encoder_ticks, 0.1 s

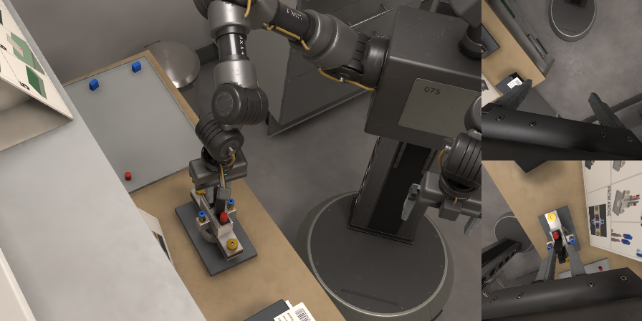R joints -24 135 18 110 -61 33 -79, 446 -458 221, 1 1 -100, 59 -81 0, 24. L joints 150 -7 -124 89 -46 60 -168, 456 -18 343, 0 0 -100, 0 100 0, 110. Torso joints 705. Base. Camera 1225 -267 1502, -56 -11 -82, -25 97 5
1773,3589,2256,3302,1357,2424,1145,24,3753,1968,635,3056,1528,2733,134,110,705,0,0,2048

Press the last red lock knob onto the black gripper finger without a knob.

1781,3564,2207,3225,1321,2435,1198,30,3753,1966,634,3053,1528,2734,133,110,704,0,0,2048
